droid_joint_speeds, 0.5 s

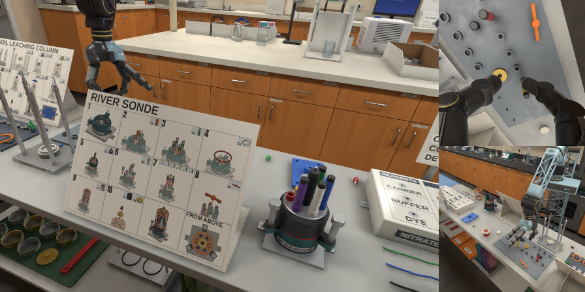R joints -11 49 -14 89 15 44 36, 805 27 161, 0 0 -100, 71 -70 0, 28, tips 0 -27 176, 30 124 157, 0 25 178, -30 125 157. Torso joints 605. Base. Camera 3 -413 480, 86 6 -51, 11 -99 6

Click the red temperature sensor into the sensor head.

[-0.19, 0.20, 0.02, -0.23, 0.00, 0.05, 0.20, 0.81, 0.000, 0.000, 0.000, 0.000, 0.000, 0.000, 0.000, 0.000, 0.000, 0.000, 0.000, 0.000, 0.000, 0.000, 0.000, 0.000]
